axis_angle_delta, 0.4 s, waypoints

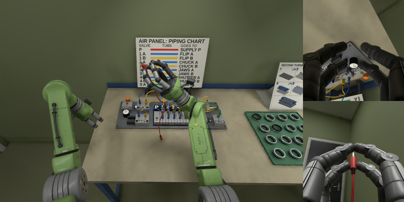R 550 6 461, 21 71 67, 94 -34 6, 0, tips 18 -5 146, 18 7 146, -18 11 147, -18 -13 147. L 551 276 159, 24 -20 -95, 64 77 0, 21, tips 18 19 147, 18 -18 147, -18 -18 147, -18 18 147. Base. Head 0 46. Camera 115 1 745, 70 0 -72, 0 -100 0

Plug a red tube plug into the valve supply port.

right position: 0.0 -0.2 1.3; rotation: 0.93 -0.35 -0.12 1.6; thumb: 0.0 0.3 -0.1; index: 0.0 -0.5 -0.2; middle: 0.0 -0.7 -0.2; ring: 0.0 0.9 -0.3
left position: 0.0 -0.1 0.0; rotation: 0.39 -0.11 0.92 0.4; thumb: 0.0 0.0 0.0; index: 0.0 0.1 0.0; middle: 0.0 0.0 0.0; ring: 0.0 0.0 0.0
base: 0.1 0.0 0.0
head: 0.0 0.5
